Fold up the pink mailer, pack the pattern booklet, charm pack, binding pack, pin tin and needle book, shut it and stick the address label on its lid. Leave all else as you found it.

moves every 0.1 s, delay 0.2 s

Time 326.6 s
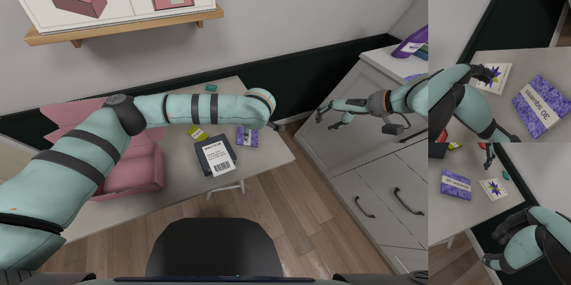C559 R589591322502600501437501577025t512521604i518558605m504559605e633547237 L530607329500600500482500402081t513522597i518399597m503399598e450562301 E500547

L502504501
hold
hold
hold
hold
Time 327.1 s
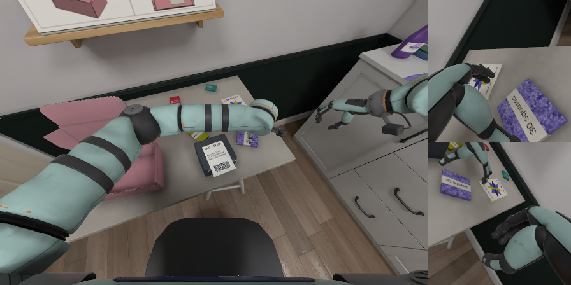C559 R589591322502600501437501577025t512521604i518558605m504559605e633547237 L534615331501600501483501401081t513522597i518399597m503399598e456566299 E500547

L500511499500501500500t500498502i500501500
L500522499500503500500t500492504i500506503m500503501
L499520499t500499501i500502502m500502502
L498515499t500494502i500503501m500503501
L498512499t501481505i500511504m500507502
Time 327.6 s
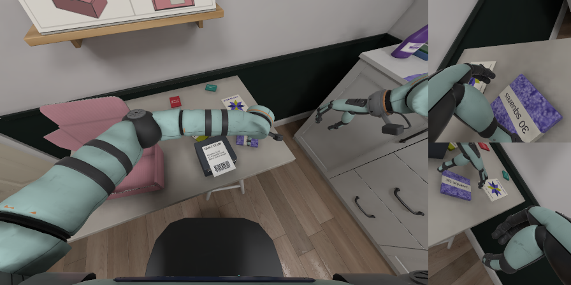C559 R589591322502600501437501577025t512521604i518558605m504559605e633547237 L534621331501600500481501402081t513518599i518402599m503400599e456569298 E500547

L499510499t500499500i500502501m500501500
L499505499t500493502i500507503m500504501
Lt500512496i500494498m500497500
L499499499t500509497
hold
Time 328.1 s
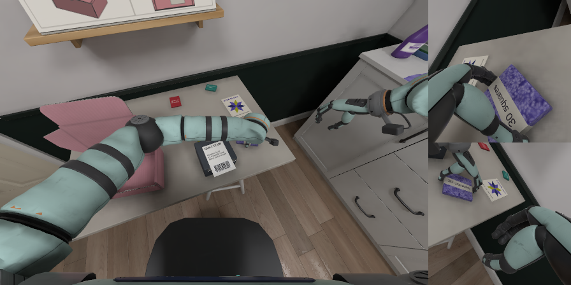C559 R589591322502600501437501577025t512521604i518558605m504559605e633547237 L534627331501600501481501402081t513510602i518409602m503405601e456572297 E500547

Lt500499500i500502501m500502501
Lt500495503i500506503m500505503
hold
Li500504503m500504503
Lt500494502i500503502m500505502
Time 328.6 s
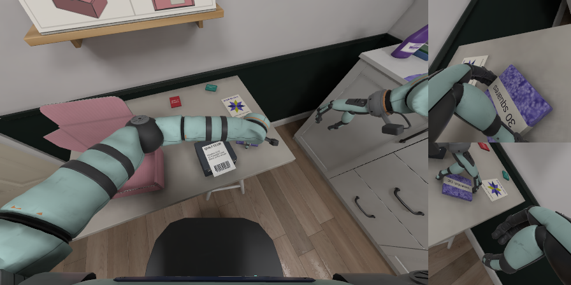C559 R589591322502600501437501577025t512521604i518558605m504559605e633547237 L534627331501600501481501402081t513515601i518407602m503405602e456572297 E500547

Lt500494502i500505502m500505501
Lt500495502i500506502m500506501
Lt500501500i500501500
Li500499500m500504501
Lt500496501i500501500m500502501
Lt500491503i500504502m500503501
